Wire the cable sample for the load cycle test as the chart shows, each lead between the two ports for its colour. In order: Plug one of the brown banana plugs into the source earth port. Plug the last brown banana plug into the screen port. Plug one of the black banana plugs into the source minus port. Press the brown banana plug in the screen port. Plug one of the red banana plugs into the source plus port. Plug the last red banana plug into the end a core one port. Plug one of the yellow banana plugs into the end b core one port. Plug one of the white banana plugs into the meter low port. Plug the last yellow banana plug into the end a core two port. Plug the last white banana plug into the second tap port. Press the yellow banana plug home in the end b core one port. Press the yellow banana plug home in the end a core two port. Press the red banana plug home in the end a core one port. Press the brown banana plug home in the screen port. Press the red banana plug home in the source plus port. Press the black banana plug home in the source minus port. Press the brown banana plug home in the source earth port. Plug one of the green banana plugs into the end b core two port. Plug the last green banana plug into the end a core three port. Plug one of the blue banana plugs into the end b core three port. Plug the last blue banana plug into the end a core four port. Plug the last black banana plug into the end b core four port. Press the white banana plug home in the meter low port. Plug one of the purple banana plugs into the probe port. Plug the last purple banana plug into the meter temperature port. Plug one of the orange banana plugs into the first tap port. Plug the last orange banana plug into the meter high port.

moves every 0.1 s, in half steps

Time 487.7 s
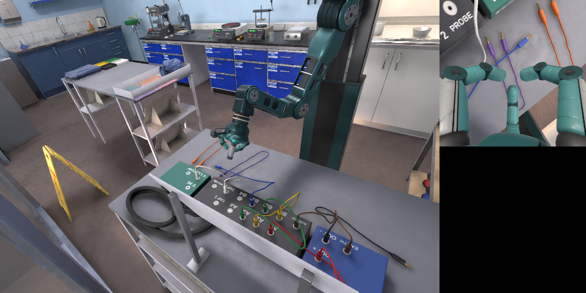C537 R489640422470593520521486597024t500480636i518510636m483510636e561615455

R464540549511496509500
R462544545509498509500
R461548537509498509500
R460554529511498509500
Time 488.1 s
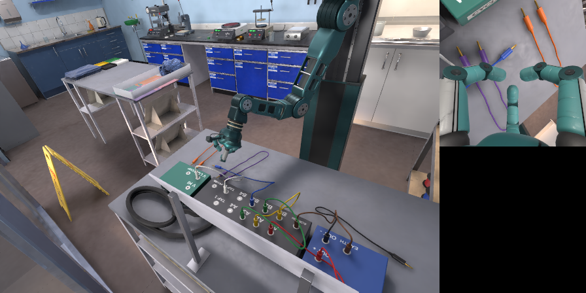C537 R480651433463589527519479596024t500480636i518510636m483510636e562617459

R461558517511498509500
R465560509510496507500
R474550500506498504500
R482536495
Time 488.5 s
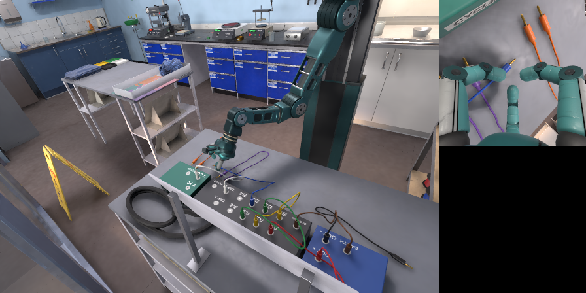C537 R473663434460586532519474595024t500480636i518510636m483510636e560616459

R492518495
hold
hold
hold
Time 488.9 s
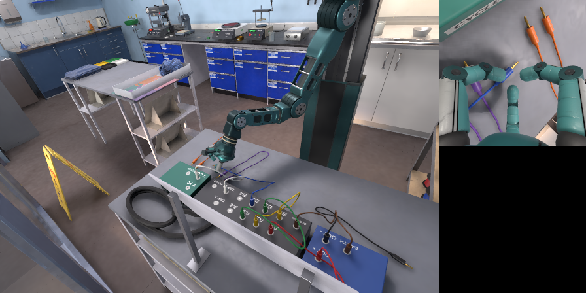C537 R473664434459586532519474595024t500480636i518510636m483510636e560615459

R502510502498502504500
R502520502494506506500
R502522502494506504500
R502516500496502504500
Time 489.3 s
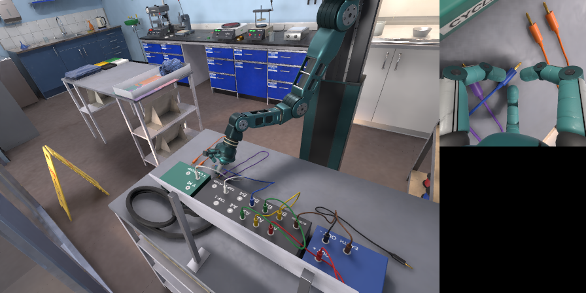C537 R473668434458586530523478595024t500480636i518510636m483510636e562616460

R502514498
R500512498
hold
hold
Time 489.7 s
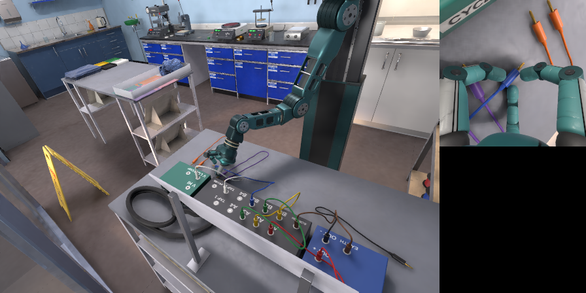C537 R473669434457585530523479595024t500480636i518510636m483510636e562617460

R500506500500494498500t500502500i498499500m502499500
R498508498502488498500t500505500i496498500m504498500
R498508500502490498500i496498500
Rt500504500i496497500m504498501
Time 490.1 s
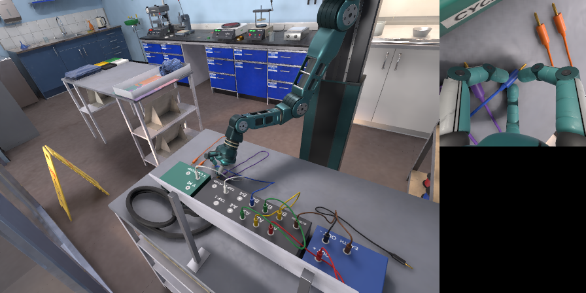C537 R473670434457586528517477596015t500484636i515508636m486508636e562616460

Rt500504500i496497500m503498501
Rt500500499i498499499m501499499
Rt500501498i497498497m503498497
hold
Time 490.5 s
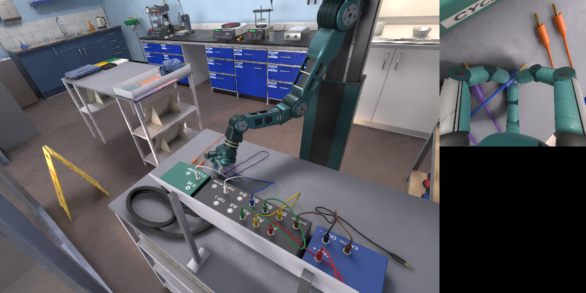C537 R473670434457586528517477596012t500485636i512507635m487507636e562616460

R500504500t500504499m504497498
Ri499499500
Rt500504498i500500501
Rt500503498i498499500
